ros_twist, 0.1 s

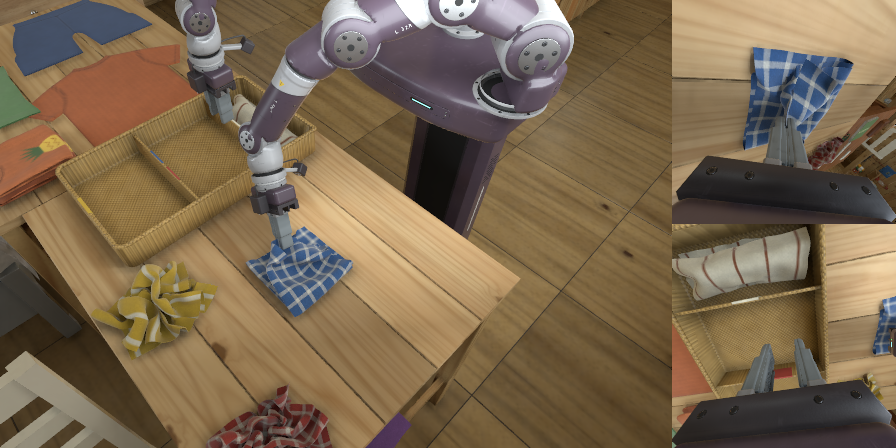R 369 -303 182, 0 0 -100, 0 100 0, 30. L 443 -14 52, 24 50 -83, -7 86 50, 2. Base. Camera 743 462 831, -42 -44 -79, -72 69 -1

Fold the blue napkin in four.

right_twist: {linear: {x: 0.000, y: 0.000, z: 0.000}, angular: {x: 0.00, y: 0.00, z: 0.00}}
right_gripper: {position: 0.030}
left_twist: {linear: {x: -0.003, y: -0.010, z: -0.022}, angular: {x: 0.00, y: 0.00, z: 0.00}}
left_gripper: {position: 0.001}
cmd_vel: {linear: {x: 0.000, y: 0.000}, angular: {z: 0.00}}
